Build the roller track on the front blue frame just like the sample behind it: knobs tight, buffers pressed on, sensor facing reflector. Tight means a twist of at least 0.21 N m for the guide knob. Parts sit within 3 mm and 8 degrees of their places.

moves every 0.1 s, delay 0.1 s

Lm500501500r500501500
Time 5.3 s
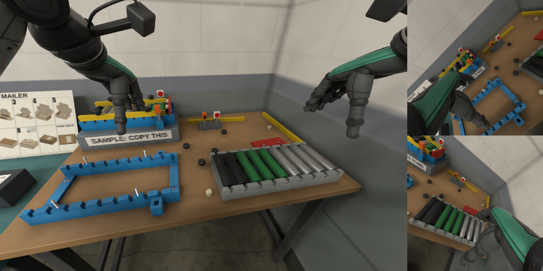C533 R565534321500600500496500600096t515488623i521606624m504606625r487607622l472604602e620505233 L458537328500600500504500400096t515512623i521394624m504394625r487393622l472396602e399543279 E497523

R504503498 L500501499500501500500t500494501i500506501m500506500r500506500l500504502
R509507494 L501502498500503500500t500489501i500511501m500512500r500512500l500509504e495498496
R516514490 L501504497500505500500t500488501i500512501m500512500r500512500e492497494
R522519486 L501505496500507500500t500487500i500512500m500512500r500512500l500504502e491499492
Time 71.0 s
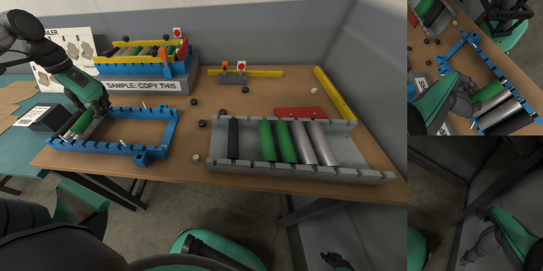C551 R580660236500600500540500592096t515488623i521606624m504606625r487607622l472604602e540574145 L403573339450586512416448514023t514470624i521433625m504433625r488434621l472435610e376532265 E524542

L501507500
hold
hold
hold
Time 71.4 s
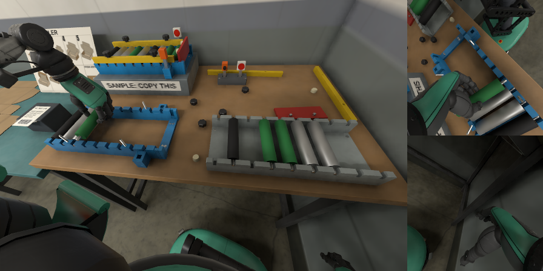C551 R580660236500600500540500592096t515488623i521606624m504606625r487607622l472604602e540574145 L403577339449585512416448514023t514470624i521433625m504433625r488434621l472435610e375532265 E524542

L501499500500499500500
L502499500498498500500
L503500500497498500500
L503501500497498501500
L502502500
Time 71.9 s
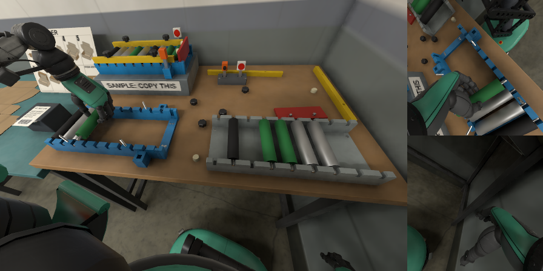C551 R580660236500600500540500592096t515488623i521606624m504606625r487607622l472604602e540574145 L404577339449586509415448513023t514470624i521433625m504433625r488434621l472435610e376532266 E524542

L501503500
L500503499
L500503499t502471488m501511496r500503499
L500503500
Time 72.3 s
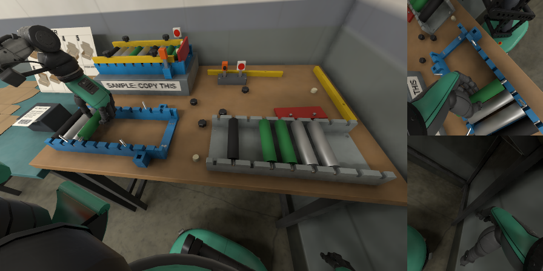C551 R580660236500600500540500592096t515488623i521606624m504606625r487607622l472604602e540574145 L404579339448585507416448513023t514470624i521433625m504433625r488434621l472435610e376532267 E524542

L500504500
L500504500
L500504500
L500504500
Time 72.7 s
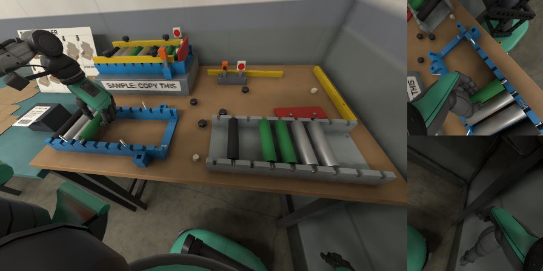C551 R580660236500600500540500592096t515488623i521606624m504606625r487607622l472604602e540574145 L404581339448585507416448513023t514470624i521433625m504433625r488433621l472435610e376532267 E524542

L500504500
L500504499
L500504499
L500504499
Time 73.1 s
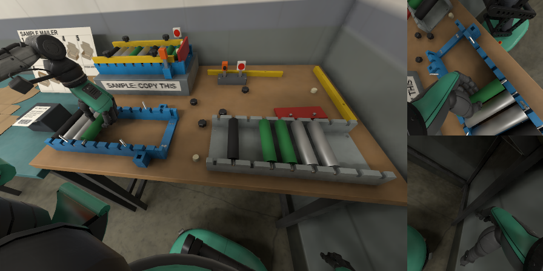C551 R580660236500600500540500592096t515488623i521606624m504606625r487607622l472604602e540574145 L404583339448585507416448513023t514470624i521433625m504433625r488433621l472435610e376532267 E524542

L501504500
L501503500
hold
hold
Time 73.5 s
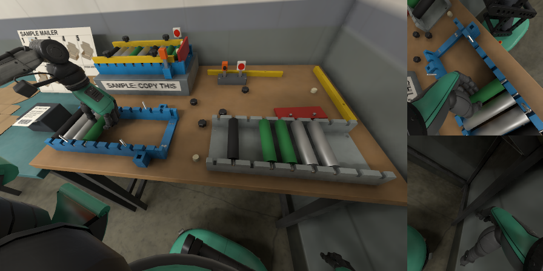C551 R580660236500600500540500592096t515488623i521606624m504606625r487607622l472604602e540574145 L404585339448585507416448513022t514470624i521433625m504433625r488434621l472435610e376532267 E524542

L501499500t502474490i500516495m500510496r500502500
L502500500t501488496i500507498m500505498r500501500
L503498499t500501500i499500500m500499500r500499500
L504496499i499499500l500499500
L507490498t500501500i500498500m500498500r500498500l500498500
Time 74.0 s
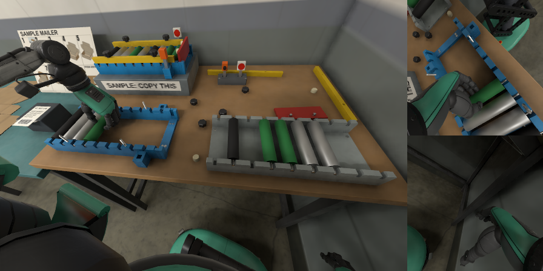C551 R580660236500600500540500592096t515488623i521606624m504606625r487607622l472604602e540574145 L404585339448585507416448513024t515471624i521433625m504433625r488434621l472435610e376532267 E524542

L511484498t500502500i500497500m500497500r500497500l500497500
L518476498t500506500i500496500m500496500r500496500l500491500
L525471497i500498500m500498500
L531473496499500499500r500498500
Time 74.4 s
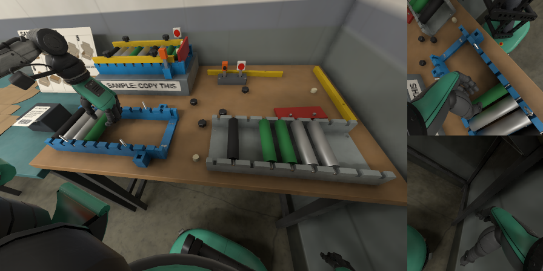C551 R580660236500600500540500592096t515488623i521606624m504606625r487607622l472604602e540574145 L410578338448585508416448513029t514474624i520430625m504429625r488431621l472431610e376532268 E524542

L535479496
L540487495500500498500t501501501
L545493493500500498500
L547497491499499498500
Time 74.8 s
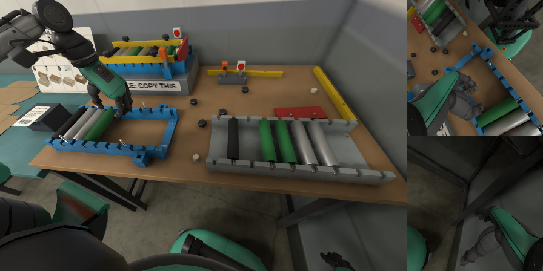C551 R580660236500600500540500592096t515488623i521606624m504606625r487607622l472604602e540574145 L425569336450586507415449514034t515477624i521429625m504429625r488429621l472426610e378531276 E524542

L546499491499499497500
L546499490500500497500
L546499489500500497500
L547499491500500497500e516495526
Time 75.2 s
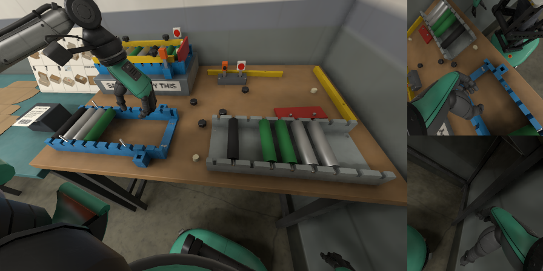C551 R580660236500600500540500592096t515488623i521606624m504606625r487607622l472604602e540574145 L445568332453588506413452513034t515478625i521429625m504429625r488429621l472426610e383530286 E524542

L547499493500500497500e519494527
L547499494500500497500e522494528
L547501494499500497500
L547500494500499496500
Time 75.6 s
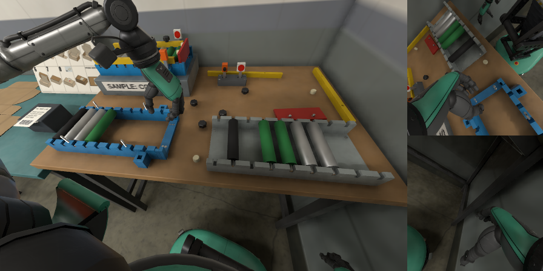C551 R580661236500600500540500592096t515488623i521606624m504606625r487607622l472604602e540574146 L466568329456590506411455513034t515478625i521429625m504429625r488429621l472426610e392529298 E524542

L547499492500499496500
L546499492500500497500
L546500492500500497500
L547500491500500497500e534495520
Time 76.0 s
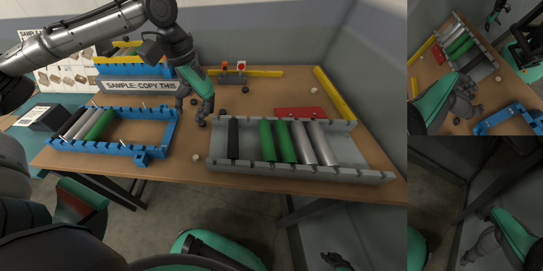C551 R580660236500600500540500592096t515488623i521606624m504606625r487607622l472604602e540574145 L487568325460591505410459513034t515478625i521429625m504429625r488429621l472426610e405527310 E524542

L547499491500500497500e536494518
L547498492500500497500e537495516
L547500492500500497500e538498514
L547500492500500496500e539498512
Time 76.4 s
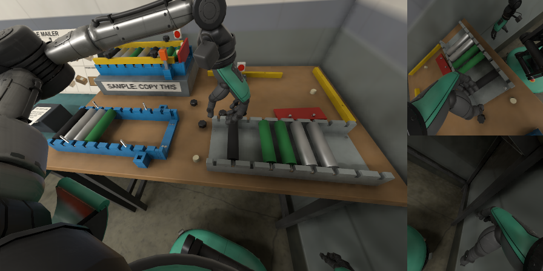C551 R580661236500600500540500592096t515488623i521606624m504606625r487607622l472604602e540574146 L508568322463593505408463513034t515478625i521429625m504429625r488429621l472426610e421526318 E524542

L547500492500500496500e539498509
L547500492500500497500e540499507
L547498491500500497500e541497504
L547500491500499497500e541499501
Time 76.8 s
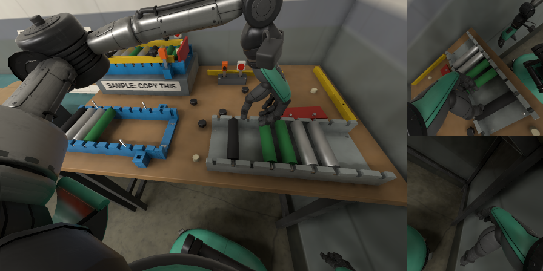C551 R580660236500600500540500592096t515488623i521606624m504606625r487607622l472604602e540574145 L529568318467594504407467513034t515478625i521429625m504429625r488429621l472426610e439524322 E524542

L548499493500499496500e542498498
L548500494500500496500
L546501494500500497500
L546498494501500497500
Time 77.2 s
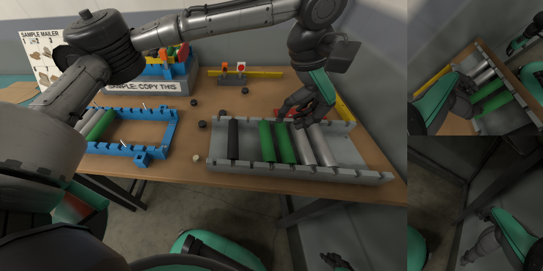C551 R580661236500600500540500592096t515488623i521606624m504606625r487607622l472604602e540574146 L550569314471596503405470513034t515478625i521429625m504429625r488429621l472426610e458524322 E524542

L545499493501500496500
L541506493
L533514494500500497500e528505489
L521522497e516507494
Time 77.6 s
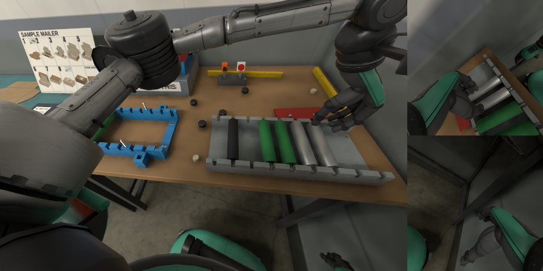C551 R580661236500600500540500592096t515488623i521606624m504606625r487607622l472604602e540574146 L569569311474597503404474513034t515478625i521429625m504429625r488429621l472426610e476525317 E524542

L510526500
L503525502
L501517502
L500510500
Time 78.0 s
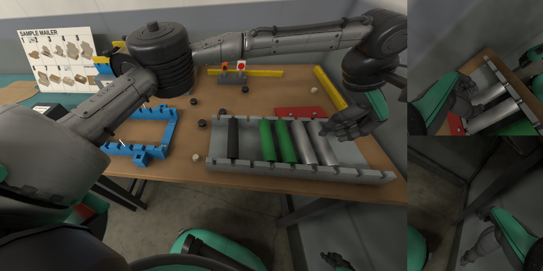C551 R580660236500600500540500592096t515488623i521606624m504606625r487607622l472604602e540574145 L576578310476597503404475513034t515478625i521429625m504429625r488429621l472426610e480528315 E524542

hold
hold
hold
L499501501
L498503501
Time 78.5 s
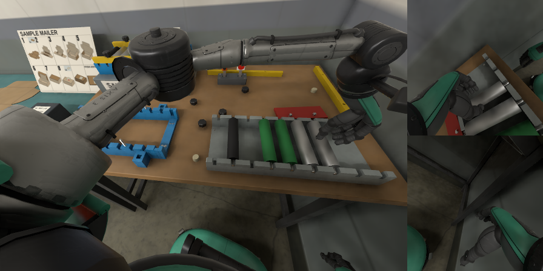C551 R580660236500600500540500592096t515488623i521606624m504606625r487607622l472604602e540574145 L576581310476597503404476513034t515478625i521429625m504429625r488429621l472426610e480530315 E524542

L498505500
L498505500
L498505500
L498505500
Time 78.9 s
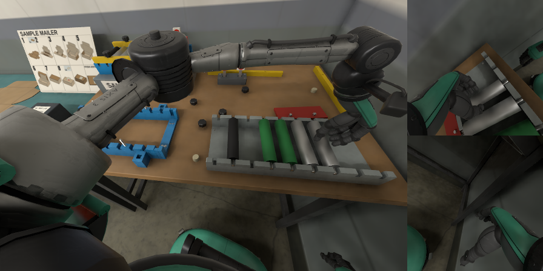C551 R580660236500600500540500592096t515488623i521606624m504606625r487607622l472604602e540574145 L575583310476597504404476513034t515478625i521429625m504429625r488429621l472426610e480531315 E524542

L498505500
L498505501
L498505501
L499505501
